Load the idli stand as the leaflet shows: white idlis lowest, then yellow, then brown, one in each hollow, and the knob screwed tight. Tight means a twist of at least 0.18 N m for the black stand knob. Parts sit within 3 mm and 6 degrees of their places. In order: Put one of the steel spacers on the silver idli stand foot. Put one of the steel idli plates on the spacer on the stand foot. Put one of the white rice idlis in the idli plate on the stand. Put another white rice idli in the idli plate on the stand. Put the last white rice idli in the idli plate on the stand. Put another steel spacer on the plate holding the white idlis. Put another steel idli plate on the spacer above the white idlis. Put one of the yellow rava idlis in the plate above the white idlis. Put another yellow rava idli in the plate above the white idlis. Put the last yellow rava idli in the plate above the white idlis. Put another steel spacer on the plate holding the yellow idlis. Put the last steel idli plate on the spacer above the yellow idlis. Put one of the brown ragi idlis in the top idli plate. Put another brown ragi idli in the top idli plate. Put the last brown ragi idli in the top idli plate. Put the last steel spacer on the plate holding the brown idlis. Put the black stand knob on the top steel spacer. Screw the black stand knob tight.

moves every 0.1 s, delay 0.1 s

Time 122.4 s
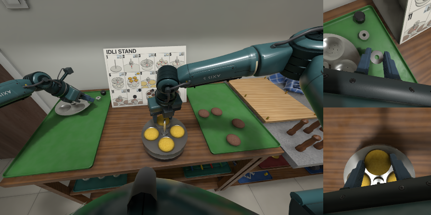C543 R502596333494598519596501528055e577520313 L412599371535578551583499445026e381541269

R500500500500500500500
hold
R500500500
R501501499
R501502498 L501500501
R501502498
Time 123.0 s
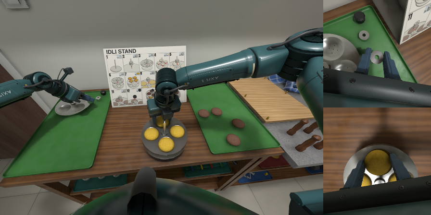C543 R502597332494598519596501528055e577521313 L412600372535578551583498445026e381541270

R501501499500501500505 L500500500
hold
R500500500500500500500
hold
R500498500 L502499499
R501488499 L511497492
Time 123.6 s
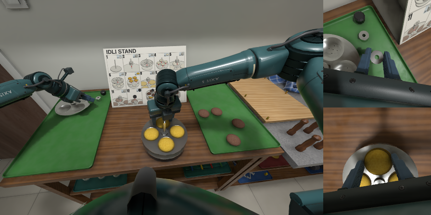C543 R502597332494598519596501527060e577521313 L412600372535578551583498445026e381541269

R504476498 L522493485
R514467497 L534490479
R525466497 L543488475e494485492
R537481495 L545487472
R545498493500500500504e542498480 L545487471
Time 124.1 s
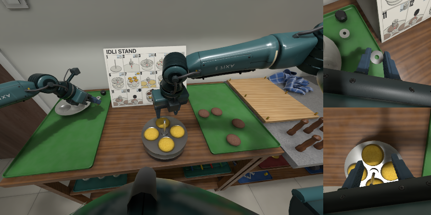C543 R510583331494598519596501528060e589514307 L429595361535578551583499445026e378535265

R549509493 L545487472
R550514493 L545487473
R549516492 L544487473
R548514492 L544488472
R548513492 L546489471
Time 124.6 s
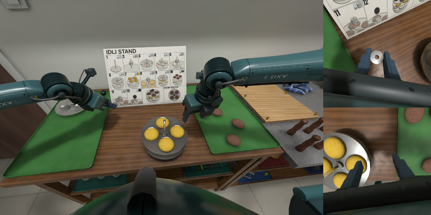C543 R537589327493598519596501528064e614521292 L454588346535578551583499445026e380531267

R549513492e534513461 L547490471e515492519
R549512492 L547489472
R547512492 L546488473
R546515492 L545488473
R543517492 L544489473e531492528
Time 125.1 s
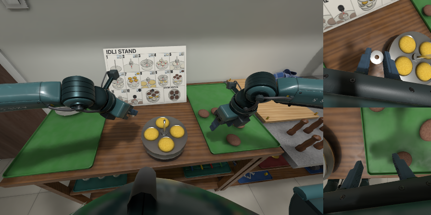C543 R564596322493598519596501528064e631530268 L480581330535578551583499445026e391528280

R533517494 L544488473e535488528
R522515497 L542488474e538488526
R511510498 L535491478
L525494484
L513496492
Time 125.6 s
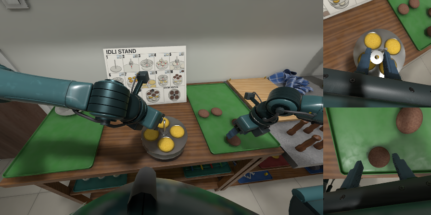C543 R577603320493598519596501528064e634534258 L501575317535578551583499445026e409523293

hold
hold
hold
L505500510
L510501518
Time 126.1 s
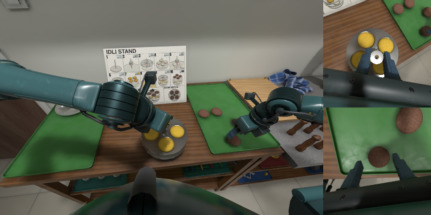C543 R577603320494598519596501528064e634534258 L504575316535578551583498445026e410522294

L508501514
L503501506
R500500500 L501501502
L501502501
hold
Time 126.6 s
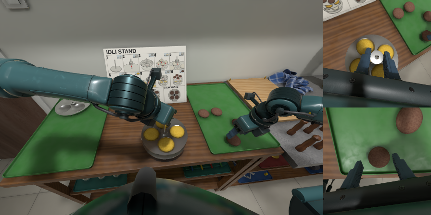C543 R577603320494598519596501527064e634534259 L507575321535578551583498445026e412523295

hold
L499500500
hold
hold
L500500499
L500501499
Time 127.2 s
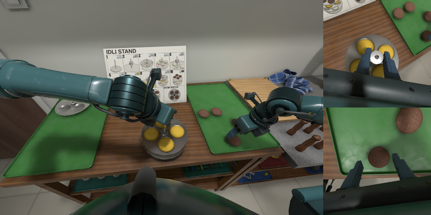C543 R577603320494598519596501527064e634534258 L507576322535578551583498445026e412524295

L499501499
L499502499
L500505500
L500507500
hold
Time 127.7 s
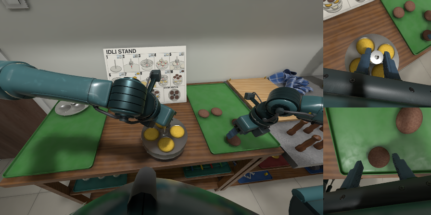C543 R577603320494598519596501527064e634534259 L506578321535578551583498445026e412525295

hold
hold
L500507500
L500515499e500505501
L499523500
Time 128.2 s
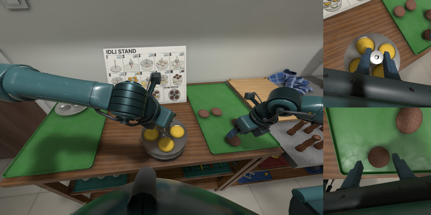C543 R577603320494598519596501527064e634534259 L506579321535578551583498445026e412526295

L499528500
L499525500
L500520500
L500513500
L500506500500500500515
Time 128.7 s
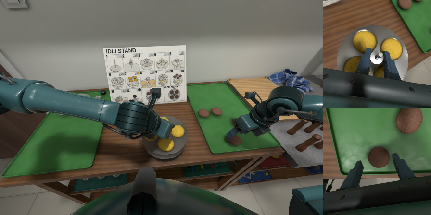C543 R577603320494598519596501527064e634534258 L506592321535578551583498445026e413534296

L499502500500500500513
hold
hold
hold
hold
L500486499
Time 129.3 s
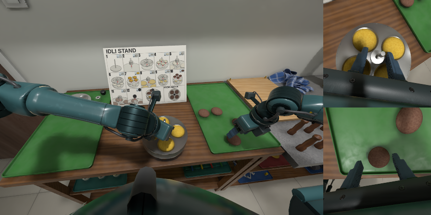C543 R577603320494598519596501527064e634534258 L506593321535578551583498445039e413534296

L499471499e497479498
L495460502500499500500e494470495
L488456506
L474465513500498500500
L461480519500497500500
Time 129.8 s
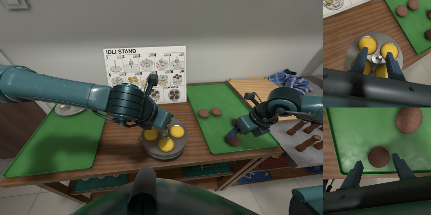C543 R577603320494598519596501527064e634534259 L503577322535578551584498445039e410524294

L454495522500496500500
L453506523500496500500e465506474
L451513523500496500500e468509473
L450513523500496500500e470510472
L450514522500496500500e475509473
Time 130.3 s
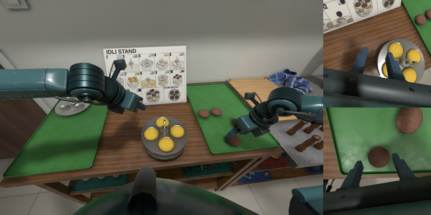C543 R577604320494598519596501527064e634534259 L476576335531578554588498452039e387526277

L451514521500496500500
L453513521500496500500
L453512522500496500500
L452512523500496501500
L452513522500496501500
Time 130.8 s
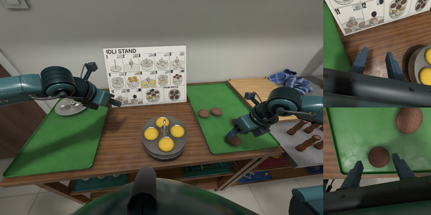C543 R577603320494598519596501527064e634534258 L449583347527578556591498458039e378531265

L451513522500496500500e493505488
L451514522500496500500e495504491
L452513523500496500500e498504496
L453512523500496500500e499504498
L453511523501496500500
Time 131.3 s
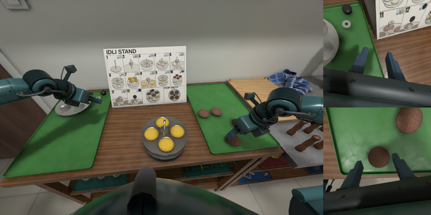C543 R577603320494598519596501527064e634534258 L422590360523579557594498465039e376534261

L453512522501496500500
L453513521500496501500
L452512521500496501500
L451511522500496500500
L452512522500496500500
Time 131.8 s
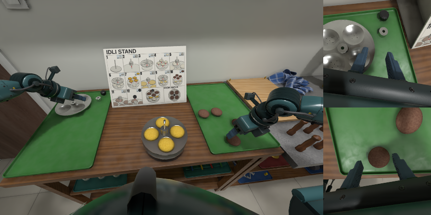C543 R577604320494598519596501527064e634534258 L398597370519578559596498471039e378538264

L461511518500496501500
L472508513
L485504507501499500500
hold
hold
